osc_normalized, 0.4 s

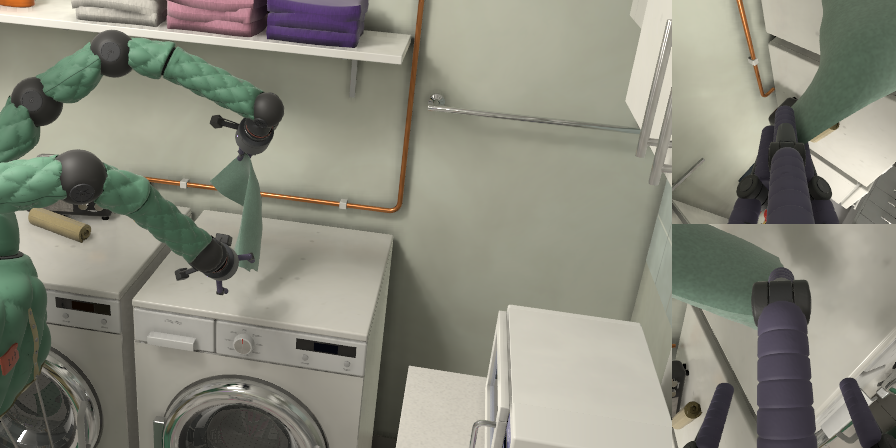R 511 384 968, 0 82 -58, 85 -30 -43, 98. L 494 551 1200, -38 61 -70, 37 -59 -72, 9. Camera 998 -1273 1916, -13 89 -43, 98 17 6

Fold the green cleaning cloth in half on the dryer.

[0.002, 0.047, -0.030, -0.018, 0.027, 0.055, -0.92, -0.005, -0.001, -0.004, -0.001, 0.006, -0.147, 0.85]
